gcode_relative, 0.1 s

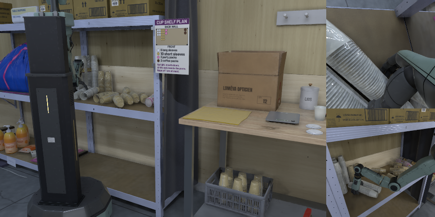R 705 138 874, 28 -46 -84, -4 87 -49, 77, tips 19 8 149, 27 104 150, 5 104 150, -16 105 145. Base. Camera -1814 -900 1326, 97 11 -23, 11 -99 -1

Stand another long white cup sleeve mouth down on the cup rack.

G91 G1 X0.0 Y0.0 Z0.0 A0.0 B0.0 C0.0 S76.3
M100 (thumb) -0.4 2.0 0.0
M100 (index) -0.1 -0.2 -1.0
M100 (middle) 0.0 -2.1 0.0
M100 (ring) 0.0 -2.7 0.0
